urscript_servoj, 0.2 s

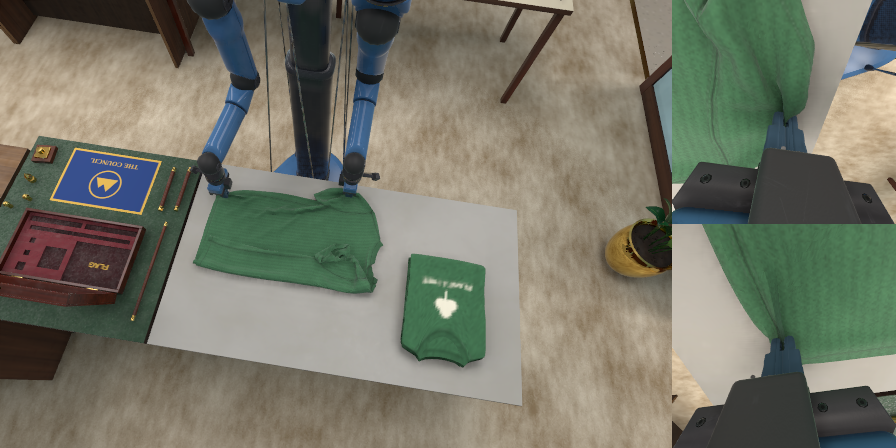R joints 12 -17 96 0 -80 -102, 313 -263 16, 0 1 -100, 100 0 0, 3. L joints 0 -31 105 0 -74 -89, 221 215 16, 0 0 -100, -100 -1 0, 4. Torso joints 786. Base. Camera 935 220 1396, -38 -2 -92, -16 99 4
servoj([0.2044, -0.2889, 1.6817, 0.0063, -1.3943, -1.7794]) # right
rq_move(246) # right
servoj([-0.0006, -0.5392, 1.8378, 0.0039, -1.3000, -1.5610]) # left
rq_move(245) # left
set_torso([0.786])
set_base([0.000, 0.000, 0.0000])

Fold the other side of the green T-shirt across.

servoj([0.2025, -0.2846, 1.6702, 0.0044, -1.3899, -1.7765]) # right
rq_move(249) # right
servoj([-0.0051, -0.5296, 1.8241, 0.0012, -1.2993, -1.5555]) # left
rq_move(255) # left
set_base([0.000, 0.000, -0.0004])
